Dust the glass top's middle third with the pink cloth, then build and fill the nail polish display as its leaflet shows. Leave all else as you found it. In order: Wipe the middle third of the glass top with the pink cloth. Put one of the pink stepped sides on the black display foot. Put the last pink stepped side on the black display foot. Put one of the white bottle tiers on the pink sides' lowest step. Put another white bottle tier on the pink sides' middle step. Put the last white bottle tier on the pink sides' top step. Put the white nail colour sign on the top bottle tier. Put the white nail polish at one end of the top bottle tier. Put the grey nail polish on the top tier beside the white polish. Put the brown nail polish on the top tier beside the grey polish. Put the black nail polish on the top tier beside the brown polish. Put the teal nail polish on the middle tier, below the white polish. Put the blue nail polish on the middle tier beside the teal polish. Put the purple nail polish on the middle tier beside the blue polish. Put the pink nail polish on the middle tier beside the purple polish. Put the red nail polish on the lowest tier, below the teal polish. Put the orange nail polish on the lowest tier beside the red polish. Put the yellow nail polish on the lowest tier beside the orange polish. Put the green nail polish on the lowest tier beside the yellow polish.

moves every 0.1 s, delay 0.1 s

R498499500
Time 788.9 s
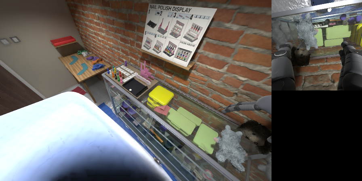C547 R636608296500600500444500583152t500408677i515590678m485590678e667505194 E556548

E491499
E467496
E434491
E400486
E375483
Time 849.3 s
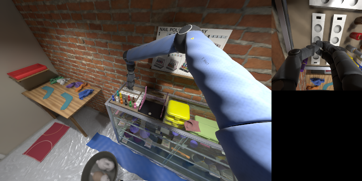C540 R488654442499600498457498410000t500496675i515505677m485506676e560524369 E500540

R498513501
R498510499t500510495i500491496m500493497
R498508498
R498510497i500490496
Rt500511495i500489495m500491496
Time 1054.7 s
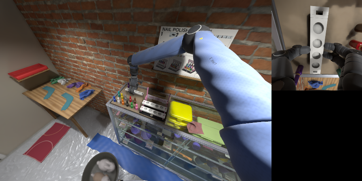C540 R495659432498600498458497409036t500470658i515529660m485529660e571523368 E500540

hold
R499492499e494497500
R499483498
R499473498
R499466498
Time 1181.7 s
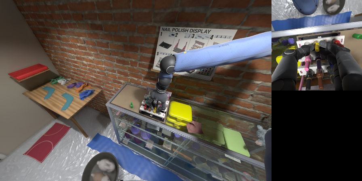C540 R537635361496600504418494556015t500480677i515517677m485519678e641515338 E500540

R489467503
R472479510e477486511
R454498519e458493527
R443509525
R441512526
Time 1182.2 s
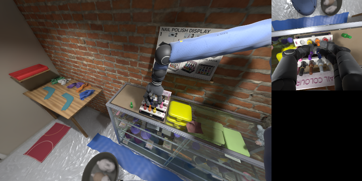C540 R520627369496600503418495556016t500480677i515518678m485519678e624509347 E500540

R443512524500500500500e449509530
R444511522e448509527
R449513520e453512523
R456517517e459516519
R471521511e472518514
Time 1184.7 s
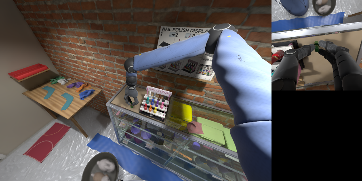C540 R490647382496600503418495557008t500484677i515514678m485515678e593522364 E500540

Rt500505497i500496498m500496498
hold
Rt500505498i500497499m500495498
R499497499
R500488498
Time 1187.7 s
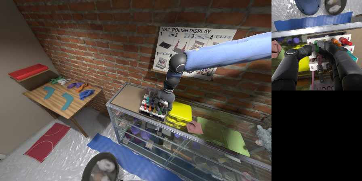C540 R547633356496600503418495557003t500486676i515509676m485515678e648511330 E500540

hold
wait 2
R499500499
R498502500
R497503500
R497503500
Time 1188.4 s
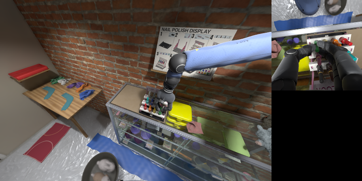C540 R546633356496600503418495557003t500486676i515509676m485515678e648512331 E500540

R498503500
R498504499
R498505498
R499505498
R499504499
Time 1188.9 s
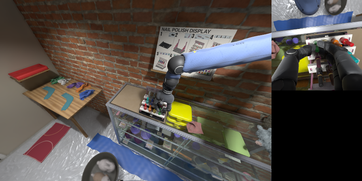C540 R546636357496600503418495557003t500486676i515509676m485515678e647514332 E500540

R499504499
R498503499
R499498499
R499497499
hold
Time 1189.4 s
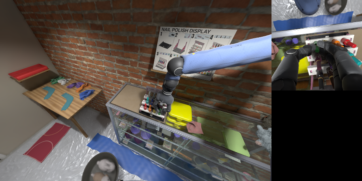C540 R546637357496600503418495557003t500486676i515509676m485515678e647514332 E500540

hold
hold
hold
Rt500502500m500495498
Rt500501500m500498500
Rt500499500i500501500m500501500
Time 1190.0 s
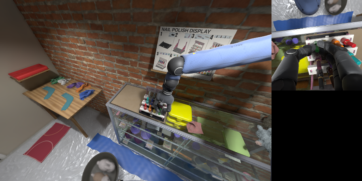C540 R546637357496600503418495557004t500486676i515509676m485515678e647514332 E500540

Rt500498499i500503500m500502500
Rt500497499i500504500m500503499
hold
hold
Rt500498501i500504501m500500501
R498497498i500504501
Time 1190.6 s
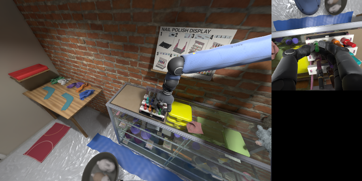C540 R546637357496600503418495557010t500483675i515513676m485518677e647514332 E500540

R498489499t500498501i500504501
R499480498i500503501
R500471496
R505467492e513485481
R520470485e526490469
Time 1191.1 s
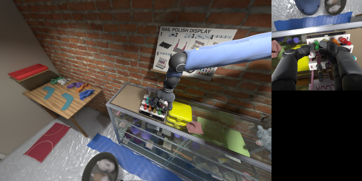C540 R546628356496600503418495557014t500481676i515518678m485518678e650509327 E500540

R536477478m500501500e539499457
R543483476e544506452
R541486477e539507453
R531489483e528500461
R520492488e516493471
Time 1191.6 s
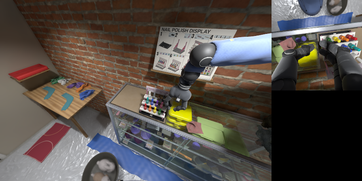C540 R566618345495600504418493557015t500481676i515518678m485519678e667508305 E500540

R508495494e508494484
Re504498493
R499499499
hold
hold
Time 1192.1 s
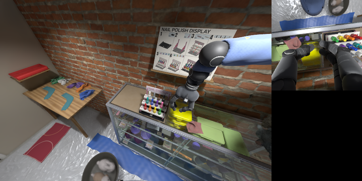C540 R569617344496600503418495557015t500481676i515518678m485519678e669506301 E500540

hold
R499498498
R499498497
hold
hold
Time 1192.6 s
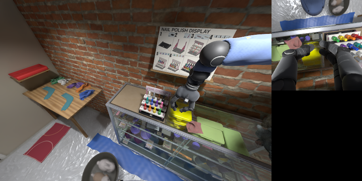C540 R570617343496600503418495557015t500481676i515518678m485519678e669506301 E500540

hold
hold
hold
hold
hold
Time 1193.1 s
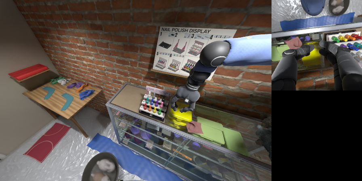C540 R570617343496600503418495557015t500481676i515518678m485519678e669506301 E500540

hold
hold
hold
hold
hold
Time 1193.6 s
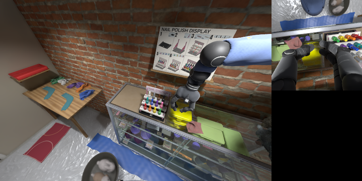C540 R570617343496600503418495557015t500481676i515518678m485519678e669506301 E500540

done
